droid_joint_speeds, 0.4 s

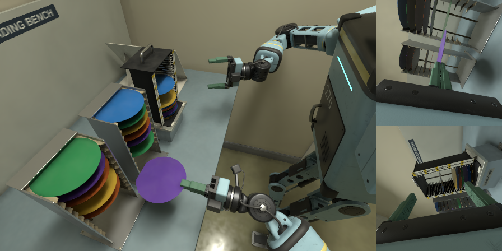R joints 75 55 -87 131 -27 -55 5, 505 -141 260, 93 37 0, 0 -1 -100, 110. L joints -1 40 -9 130 -32 -33 -25, 469 318 180, 100 -1 0, 0 0 -100, 0. Torso joints 499. Base. Camera 361 543 694, 24 -64 -73, -95 -31 -4

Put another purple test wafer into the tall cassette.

[0.00, 0.00, 0.00, 0.00, 0.00, 0.00, 0.00, 0.00, 0.40, -0.46, -0.61, 0.12, -0.18, -0.50, -0.42, 1.00, 0.000, 0.000, 0.000, 0.000]
